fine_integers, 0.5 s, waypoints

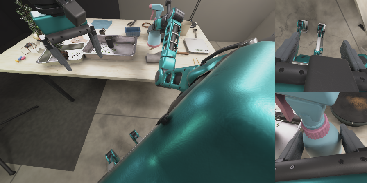R 555 -587 171, 79 -30 -53, -36 -93 0, 78. L 403 -76 256, 0 0 -100, 0 -100 0, 94. Camera 95 -46 442, 43 -36 -83, -64 -77 0
55500,-58686,17129,25636,-4713,14157,7774,40299,-7587,25579,-31411,-9,13,9400

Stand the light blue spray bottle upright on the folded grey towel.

48746,-53213,17201,25627,-4718,14175,6798,40264,-7575,25560,-31416,-8,3,9400
